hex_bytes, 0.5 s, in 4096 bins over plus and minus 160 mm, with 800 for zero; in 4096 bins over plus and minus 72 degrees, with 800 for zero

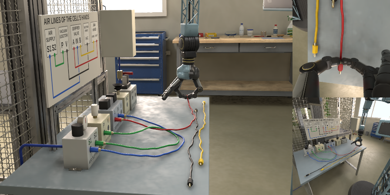R 198 465 1847, -3 100 0, -100 -3 -1, 0, tips 0 -14 158, 30 119 162, 0 10 160, -30 118 163. Base. Camera 493, -1 24 97, 100 2 0

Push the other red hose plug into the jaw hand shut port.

87AAB34957DB84E4A9FFF80082D7E18007DF8118007C47E98007F1807800800800
